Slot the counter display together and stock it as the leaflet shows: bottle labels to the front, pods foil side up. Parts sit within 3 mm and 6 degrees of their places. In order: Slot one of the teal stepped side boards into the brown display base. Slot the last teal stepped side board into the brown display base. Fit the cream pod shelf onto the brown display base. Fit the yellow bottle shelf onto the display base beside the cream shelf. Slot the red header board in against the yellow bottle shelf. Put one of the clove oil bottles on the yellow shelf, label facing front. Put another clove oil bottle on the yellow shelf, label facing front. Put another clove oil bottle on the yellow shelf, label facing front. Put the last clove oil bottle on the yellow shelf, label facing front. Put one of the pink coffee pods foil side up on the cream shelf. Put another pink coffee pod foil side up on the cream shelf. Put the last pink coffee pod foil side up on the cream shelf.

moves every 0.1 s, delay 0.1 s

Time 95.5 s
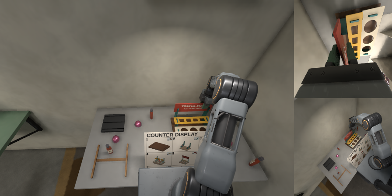C547 R593668383499600499503499400022e565573318

R501478500500499500500
R504470500501495500500
R509467501502489501500
R517476502502481501500
R524488502503473501514
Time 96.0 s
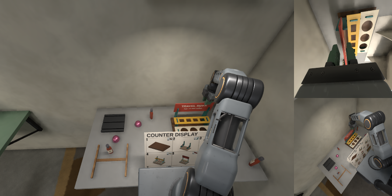C547 R594658383499600500508500400022e564568314

R526496503503469501500
R527499503504469501500
R526500503505469500500
R526501502505469499500
R526502502505469499500
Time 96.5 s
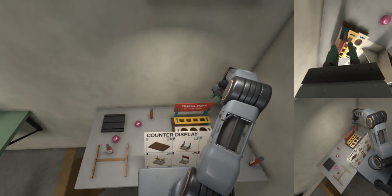C547 R609653384495600506562508422034e571572314

R527503502506468498500
R527504503506468497500
R527505503506468497500
R526509503507468496500
R526511502507468496500
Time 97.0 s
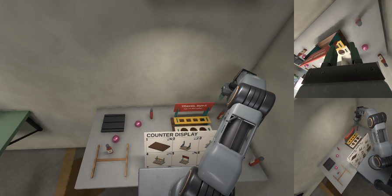C547 R623654386492599513595511471036e580580315

R527517502507468495500
R526524503507470495500
R521534502506476495500
R514540501504483496500
R507537500502491497500
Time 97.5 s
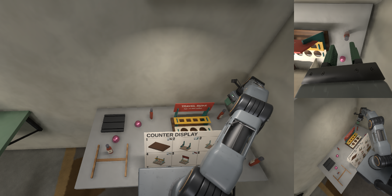C547 R636664387490598520597505523036e588594316

R502528500501497499500
R500515500
R500505500
hold
hold
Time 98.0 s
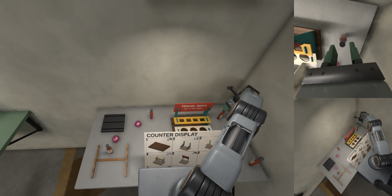C547 R639678387491597522594501535036e590602317

hold
R498509501500493500500
R497519502500486499500
R498525501500490499500
R499523500
R500514500500499500500
